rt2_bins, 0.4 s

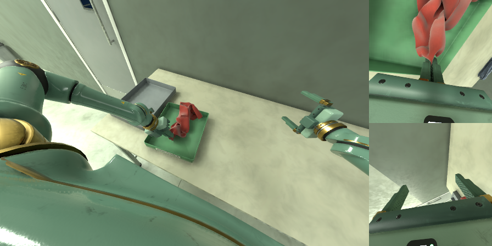R 609 -222 1071, 82 53 -24, -27 -1 -96, 110. L 360 232 892, 26 -49 -84, 38 -74 55, 3. Base. Head 26 54. Camera 108 32 1438, 52 25 -81, 43 -90 0

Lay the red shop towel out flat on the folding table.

0 128 128 128 128 128 128 0 134 130 145 124 127 128 255 128 128 128 128 128
